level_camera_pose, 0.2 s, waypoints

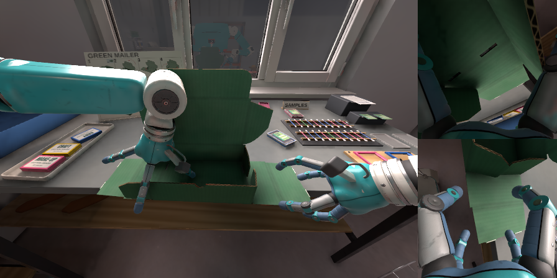R 186 262 184, -51 74 43, 72 9 69, 95, tips 0 -54 123, 54 0 123, 0 54 123, -54 0 123. L -147 276 243, -34 94 -1, 7 2 -100, 126, tips 0 102 102, 104 0 101, 0 -104 101, -102 0 103. Base. Head 0 35. Camera 1042, 0 57 82, 100 0 0
R546566296449574543572509569095t500500500i500500500m500500500r500500500 L463569311466594499507502400126t500500500i500500500m500500500r500500500 B500500500 E500500

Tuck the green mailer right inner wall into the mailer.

R547566296450575542572509569095 L463571310465593498506499400126t500499501i498500503m500502503r502500503
